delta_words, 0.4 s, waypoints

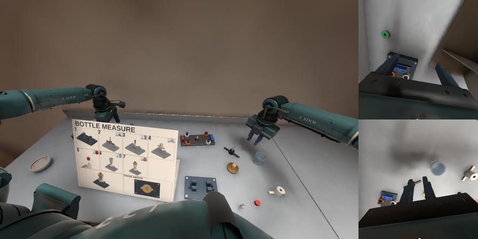R 359 460 372, 1 100 0, 54 0 -84, 24. L -354 455 460, 1 100 0, -1 0 -100, 95. Base. Head 15 41. Camera 569, 0 66 75, 100 0 0

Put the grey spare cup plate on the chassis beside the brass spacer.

R right 0 tipaway 0 L left 147 near 32 ccw 9 tipleft 1 B500500500
